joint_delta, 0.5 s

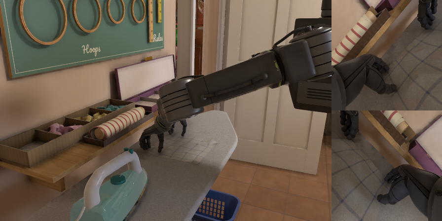R joints 64 35 -93 89 29 -51 69, 578 -116 896, 3 1 -100, 99 14 3, 41, tips 12 12 104, 18 66 105, 4 67 105, -11 68 102, -23 69 92. L joints 68 26 -100 84 31 -53 76, 582 64 896, 3 0 -100, -99 14 -3, 42, tips 13 -12 104, 18 -66 105, 3 -67 105, -11 -67 102, -23 -69 92. Torso joints 832. Base. Camera 37 911 1366, 48 -82 -30, -87 -50 0

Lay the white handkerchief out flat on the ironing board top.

R495495500492494504503499t500500500i500500500m500500500r500500500l500500500 L494497500493493504503499t500500500i500500500m500500500r500500500l500500500
